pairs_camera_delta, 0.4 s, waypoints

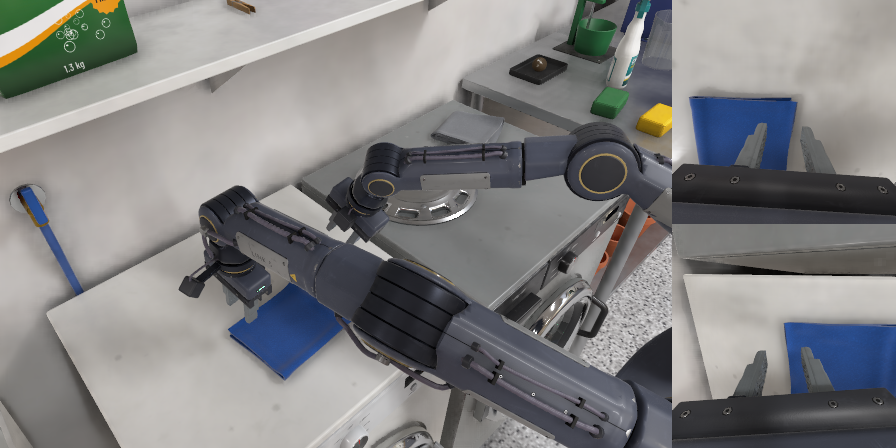R 10 19 1010, -30 48 82, 68 72 -17, 39. L -163 141 876, -7 69 72, -73 -53 43, 39. Camera 757, -3 -75 -66

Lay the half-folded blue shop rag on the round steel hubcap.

R: position x=+2 y=-4 z=-6 rotation rx=-0.2 ry=+0.3 rz=-0.3 | L: position x=+2 y=-4 z=-6
